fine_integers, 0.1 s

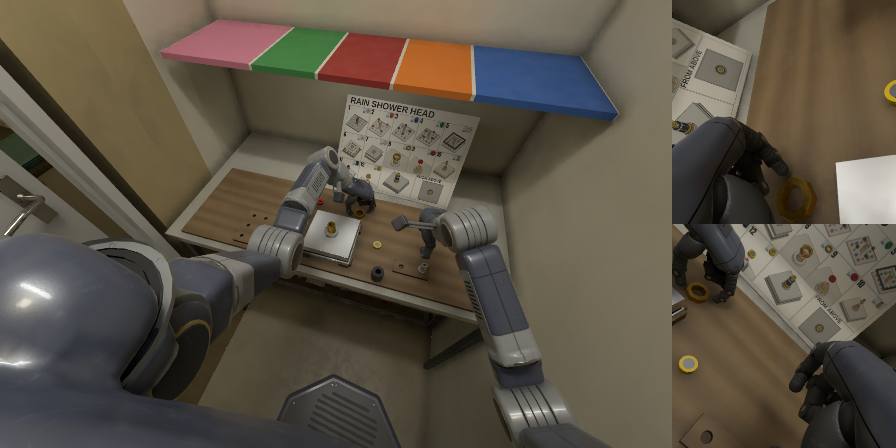R 521 -29 143, 0 -1 -100, 97 25 0, 32, tips 16 14 108, 16 79 109, 6 44 74, -10 40 66, -21 39 60. L 646 172 29, 0 0 -100, -51 86 0, 29, tips 15 -16 124, 15 -77 125, 6 -43 74, -10 -40 66, -21 -39 60. Camera 103 29 689, 56 24 -80, 39 -92 0
52060,-2895,14268,19154,24839,-74,3230,1551,1424,10816,1582,7943,10928,636,4365,7444,-968,4022,6581,-2111,3914,5954,64580,17164,2864,8343,-30257,-47,2891,1467,-1621,12421,1522,-7678,12536,625,-4347,7427,-1008,-4014,6625,-2142,-3894,5994

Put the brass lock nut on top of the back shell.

52063,-2890,14265,19152,24837,-81,3214,1544,1403,10819,1583,7958,10932,629,4344,7368,-974,4018,6544,-2104,3921,5974,64532,17123,2664,8348,-30261,-52,2899,1481,-1693,12429,1523,-7697,12538,625,-4352,7420,-1015,-3988,6578,-2128,-3935,5965
